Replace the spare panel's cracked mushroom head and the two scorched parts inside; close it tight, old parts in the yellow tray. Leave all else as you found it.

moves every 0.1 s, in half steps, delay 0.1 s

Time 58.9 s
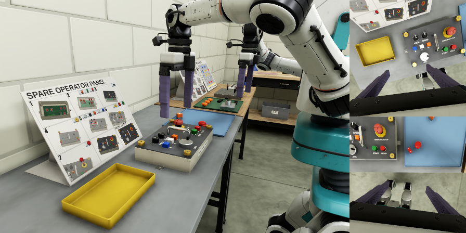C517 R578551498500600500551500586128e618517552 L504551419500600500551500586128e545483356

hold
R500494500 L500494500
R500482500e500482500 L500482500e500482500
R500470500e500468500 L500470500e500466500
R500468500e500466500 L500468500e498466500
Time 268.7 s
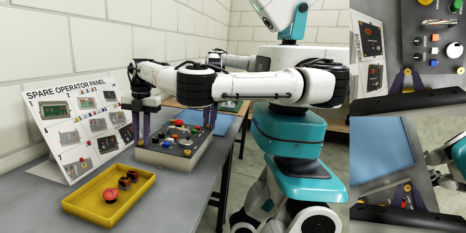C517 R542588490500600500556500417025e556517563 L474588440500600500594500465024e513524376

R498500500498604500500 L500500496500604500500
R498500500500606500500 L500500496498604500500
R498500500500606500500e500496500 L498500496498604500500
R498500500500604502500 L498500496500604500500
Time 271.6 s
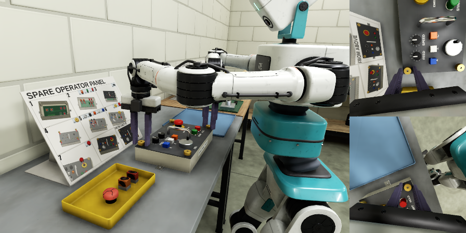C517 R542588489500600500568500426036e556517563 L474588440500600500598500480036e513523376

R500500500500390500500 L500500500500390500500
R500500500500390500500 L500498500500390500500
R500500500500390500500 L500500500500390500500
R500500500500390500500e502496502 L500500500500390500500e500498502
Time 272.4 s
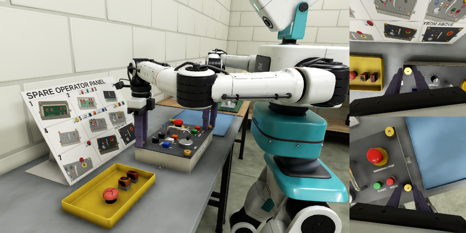C517 R542588489500600500567500574036e556518563 L474588440500600500512500599036e513524376

R500500500500390500500 L500500500500390500500
R500500500502390500500e500494502 L500502500500390500500e502498498
R500500500502390500500 L500500500502390500500
R500500500500390500500 L500498500502390500500
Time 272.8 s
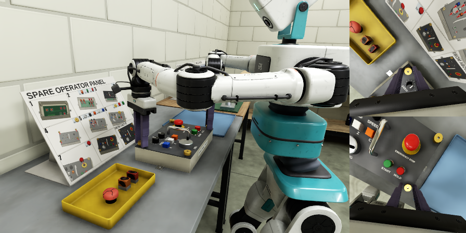C517 R542588489500600500491500600036e556518563 L474588440500600499435501576036e513525376

R500500500500390500500 L500502500500390500500
R500500502500392500500 L500500500500392500500
R500500500500398500464e500496500 L500500500500400500464e500496498
R500500500500436500500 L500500498500436500500
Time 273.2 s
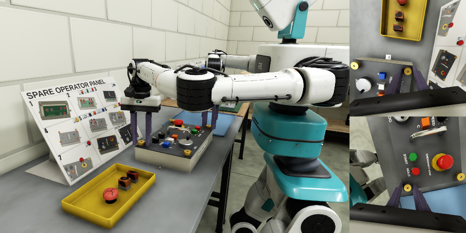C517 R542588490500600500421500561036e556519563 L474588440500600500400500503036e513526376

hold
hold
R500500500500508502500 L500500500500508500500
R500500500500544502500 L500500500500544500500
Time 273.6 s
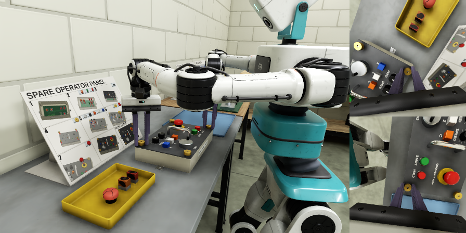C517 R542588490501600500407501536025e556518563 L474588440500600500403500475024e513525376

R500500500500584500500 L500500502500584500500
R500500500500602500500 L500500502500602500500
R500500500500604500500e498492496 L500500502500604500500
R500500500500604500500 L502500500500604500500
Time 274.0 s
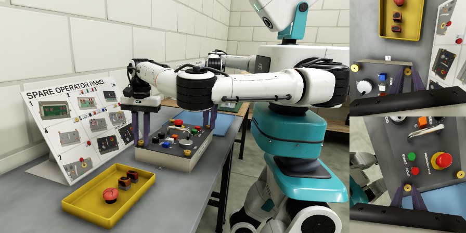C517 R542588490500600500437500578025e556519563 L473588440500600500404500527024e513525376

R500500500500606500500 L502500500500606500500e500492498
R500500500500606500500 L502500500500606500500
R500500500500604500500 L504500500500606500500
R500500500500604500500 L504500500500604500500
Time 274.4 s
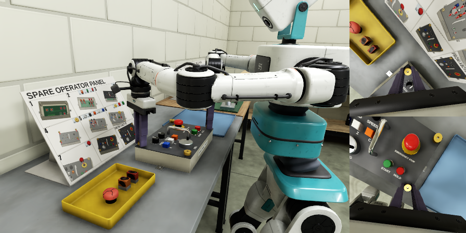C517 R542588490500600500512500599025e556518563 L473588440500600500451500587024e513524376

R500500500500606500500 L504500498498604500500
R500500500498606500500e502496500 L504500498498606500500e498492502
R500500500498604500500 L504500498498606498500
R500500500498604500500 L504500496498604498500
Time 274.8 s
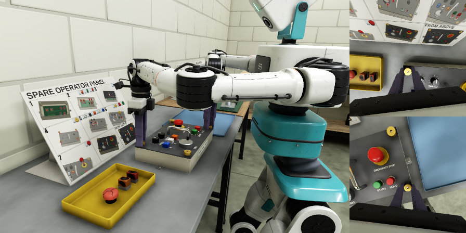C517 R542588490500600500579500562025e556518563 L473588440499600500528500596024e513524376

R500500500500606500500 L504500496498604498500
R500498500500606500500e500496500 L502500496498606500500e500492498
R500498500500604500500 L502500496498606500500
R500498500500604500500 L502500494498604500500
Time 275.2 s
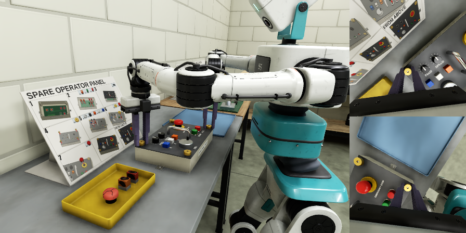C517 R542588490500600500599500487025e556518563 L473588440500600501588500547024e513524376

R500498500500606500500 L502500494498604500500
R498498500500606500500e500494500 L500500494498604500500
R498498500500606500500 L500500494498604500500
R498498500500604500500 L500498494498606502500e500490496
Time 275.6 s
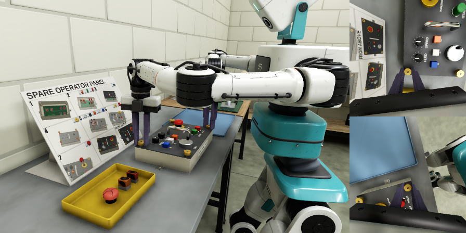C517 R542588490500600500560500420025e556518563 L474588440500600501596500470024e513524376

R498498500500602500500 L500498494498604502500
R498498500500594500500e500496500 L498498496498594502500
R498498500500586500500 L498498496500584500500
R498498500500582500500 L498498496500580500500
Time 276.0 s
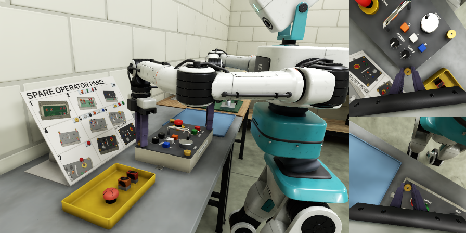C517 R542589490500600500490500401025e556518563 L474588440500600500549500413024e513523376

R498498500500576500500 L498498496500574500500
R500498500500548500500 L498498496500548502500
R502498498500518500500
hold
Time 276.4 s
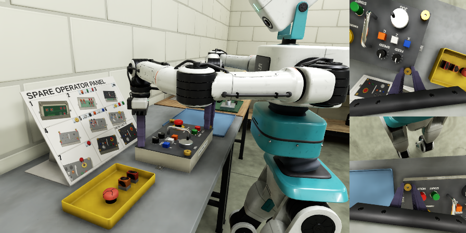C517 R541588490500600500443500418025e556518563 L474588440500600500503500400024e513523376

hold
R500498498500530500500 L500498498
R500498498500556500500e500490500
R500498498500544500500
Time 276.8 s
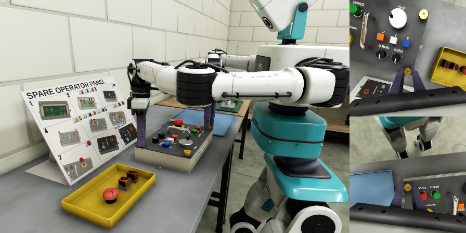C517 R541588490500600500435500424024e556518563 L474588440500600500501500400024e513523376

hold
hold
hold
R500498498498504502514 L500498498498502500515
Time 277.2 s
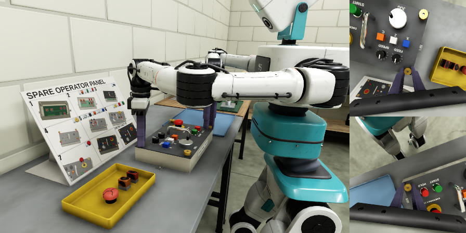C517 R542588490500600500422501437024e556517563 L474588440500600501501501400024e513523376

R500498498498502502512 L500498498498502500512
R500500498500502500500
hold
hold
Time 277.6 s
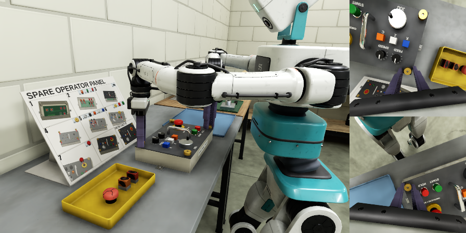C517 R542588489500600500422500437030e556517563 L474588440500600500501500400039e513523376

L500502500
R500490502 L500490500
R500470502 L500466500
R500448506500500500505 L508444492500500500504
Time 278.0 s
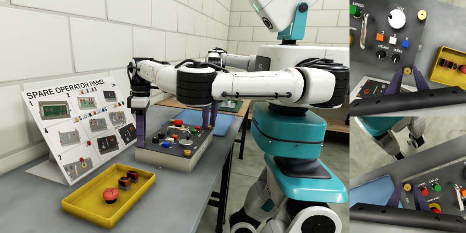C517 R541587489500600500422500438036e556516563 L474586440500600500500500400036e513523376

R500430514 L525430479e507462466
R499422528500500500517 L543432461500500500511e512464444
R499424544 L558448444e518476427
R498432554500500498521 L566462434500500498512e524484419
